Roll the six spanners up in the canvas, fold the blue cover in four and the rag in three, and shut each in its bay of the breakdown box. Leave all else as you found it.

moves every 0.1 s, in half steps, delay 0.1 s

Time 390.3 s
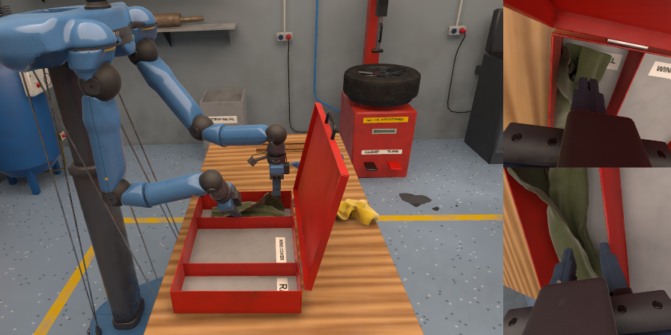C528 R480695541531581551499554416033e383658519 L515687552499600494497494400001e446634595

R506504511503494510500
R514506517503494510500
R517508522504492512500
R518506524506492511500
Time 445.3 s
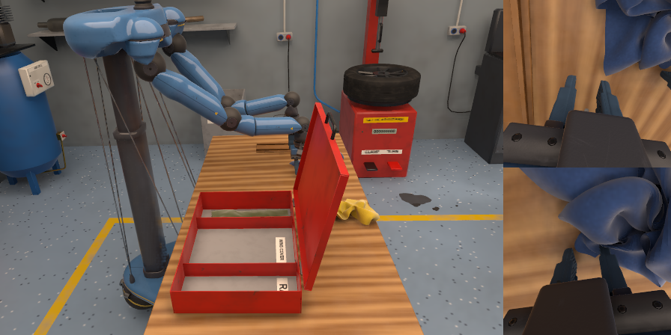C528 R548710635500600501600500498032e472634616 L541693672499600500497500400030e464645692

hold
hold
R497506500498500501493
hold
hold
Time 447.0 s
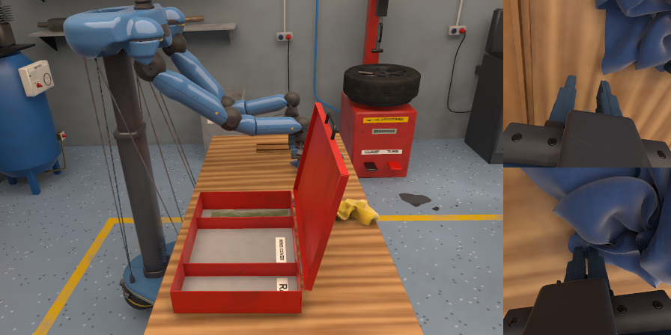C528 R549710635500600501600500498008e473634616 L541693672499600500498500400030e464645692

R499506498500500500495
R499506498
hold
hold
hold
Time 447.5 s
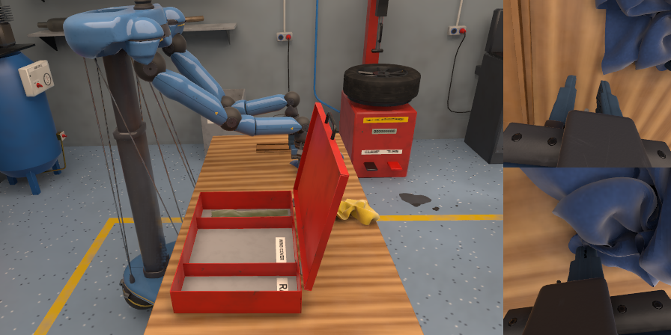C528 R549710635501600502600499498002e473634616 L540693672499600500498500400030e464645692

R499508498
hold
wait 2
R497498492498502501500
R496490488498506501500
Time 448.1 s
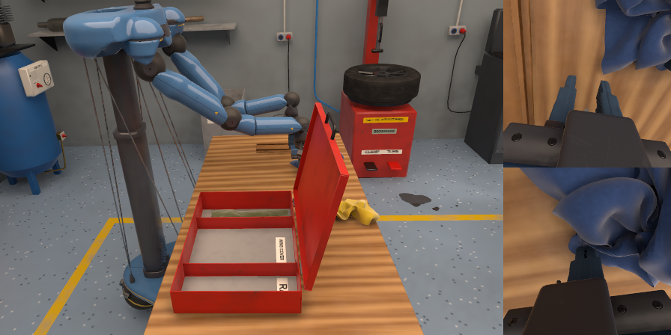C528 R549709635501600502600499498002e472634615 L540693672499600500497500400030e464645692

R494484479498508501500
R492480473500510500500 L499498498500500500505
R490482465500512500500 L499500488500506500500
R488488459500512500500 L500504474500514500504
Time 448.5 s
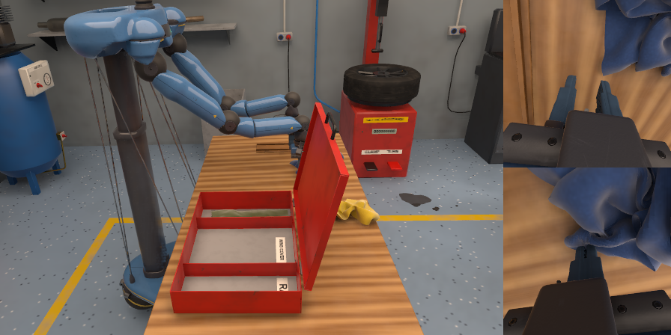C528 R548706631500600501600500492002e470637613 L541693672499600500498499400030e464645692

R489492463500512500500 L505510464500520500500
R489494470501510502500 L504516459500524500503
R492496476500508503500 L502520463500524500500
R492496481498506501500 L501524469500522500500
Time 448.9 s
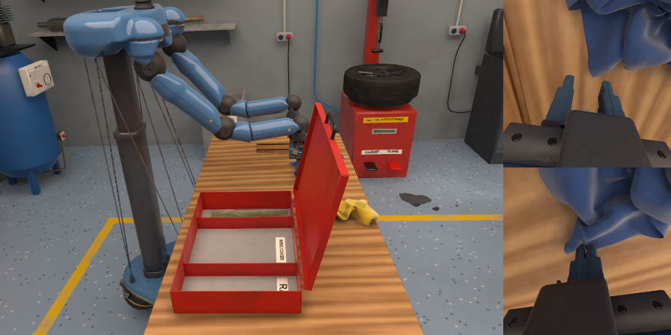C528 R545704623500600502599500483002e466641609 L541696664499600500483500401034e466643689

R495498491 L501524479500518500500
R498500497 L501520489500514500500
L501510494
L499502498499502498500
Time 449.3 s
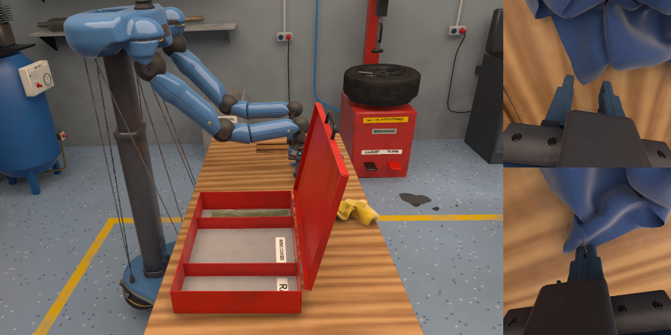C528 R545704620500600501598500481002e465642608 L542701659498600500469500405035e467641686

L500500500
L500500500500500500504
hold
L498500501
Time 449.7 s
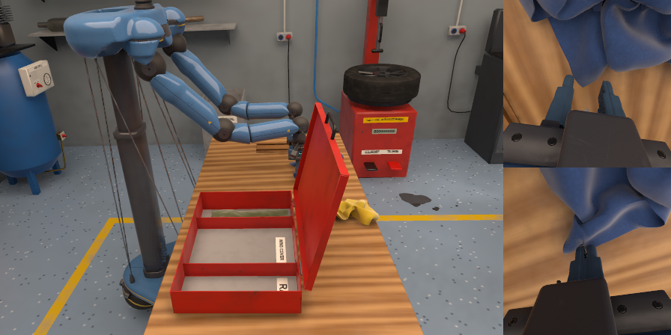C528 R545704620500600501598500481002e465642608 L542701659499600500468500405035e467641686

L498500501500500500497
hold
hold
L503512500
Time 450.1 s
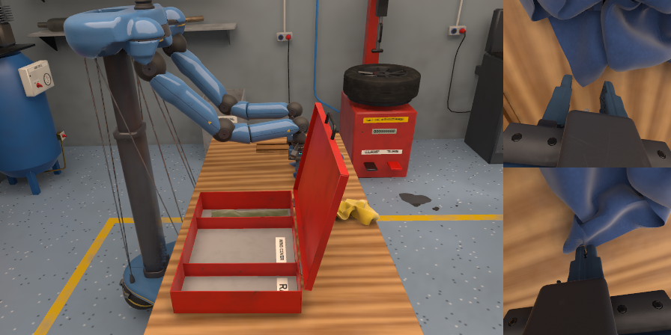C528 R545704620500600501598500481002e465642608 L542701659499600500468500405036e467641686

L504526499
L503532500
L500532500
L500528500
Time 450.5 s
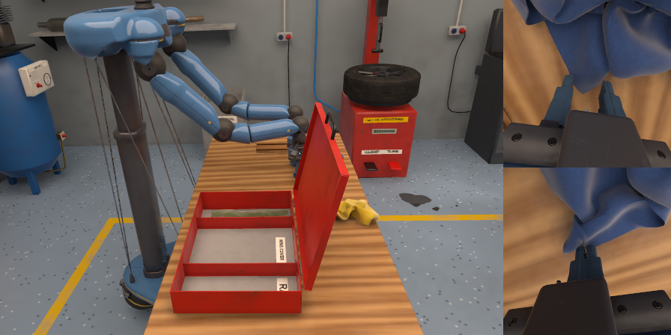C528 R545704620500600501598500481002e465642608 L542706659499600500468500405036e468640686

L500522500
L498512501
L498508501
hold
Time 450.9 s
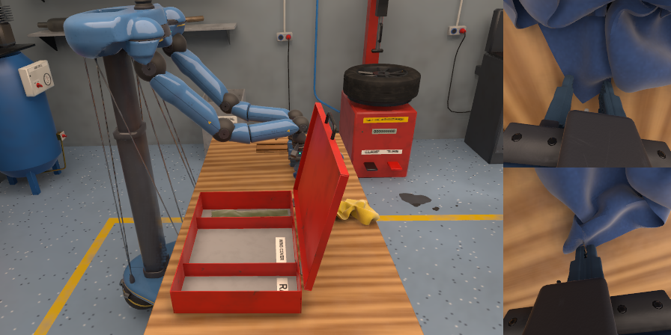C528 R544704620500600501598500481002e465642608 L543711659499600500468500405036e468640686

hold
hold
L498508501501500502493
hold
hold
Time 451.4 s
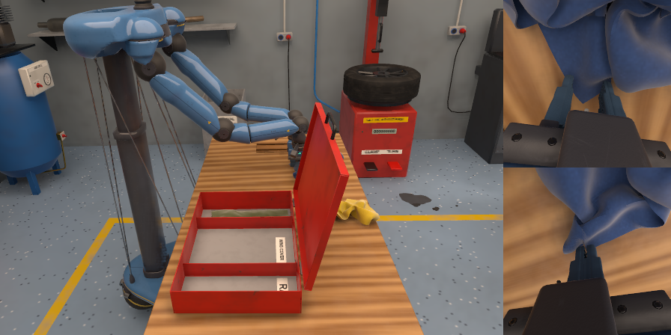C528 R544704620500600501598500481002e465642608 L543711659499600500468500405036e469639686

L498508501500500500504
L498508501500500500505
hold
L498508501501500502493
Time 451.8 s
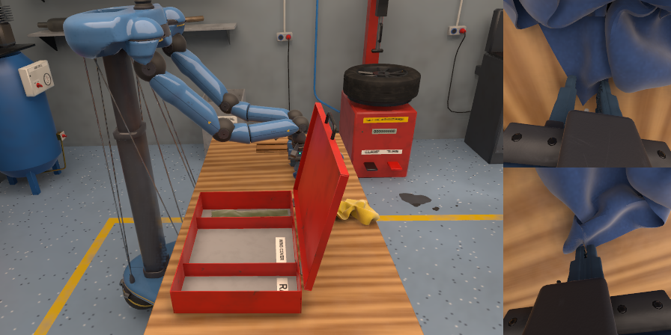C528 R544704620500600501598500481002e465642608 L543711659500600500468500405029e468640686

hold
hold
L497508502500500500497
hold
